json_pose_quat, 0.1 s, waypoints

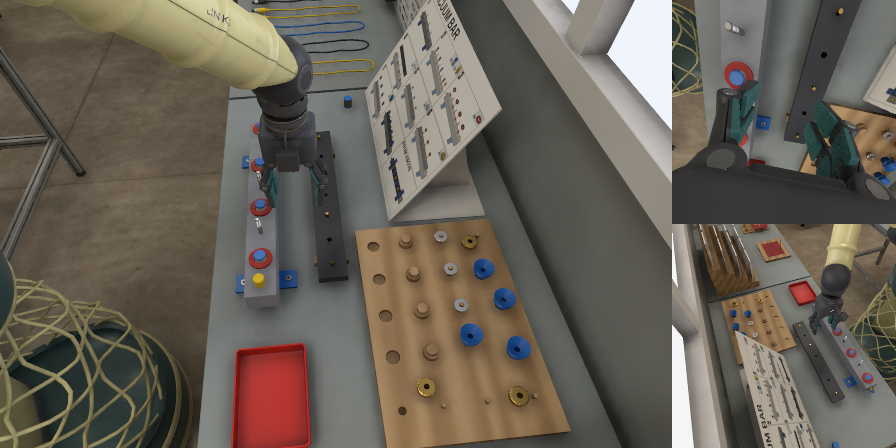R 682 -232 114, -1 0 -100, 85 -52 -1, 68. Camera 485 -692 668, 31 52 -80, 84 -54 -3
{"arm": {"position": [0.682, -0.232, 0.114], "rotation": [0.001, -0.873, -0.488, 0.003], "gripper": 0.068}}

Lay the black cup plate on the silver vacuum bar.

{"arm": {"position": [0.750, -0.196, 0.064], "rotation": [0.001, -0.872, -0.490, 0.000]}}
